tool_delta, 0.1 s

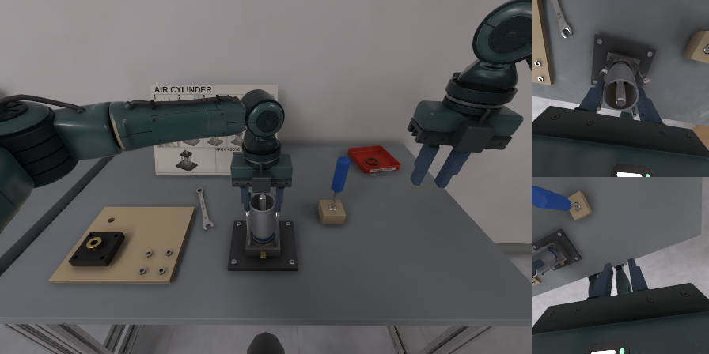R 274 239 304, 0 100 0, 99 0 -17, 28. L -7 356 354, 0 100 0, 100 0 -1, 55. Base. Head 0 38. Camera 496, 0 62 79, 100 0 0

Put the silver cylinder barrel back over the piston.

R500500500 L501500516500500500490 B500500500 E501499
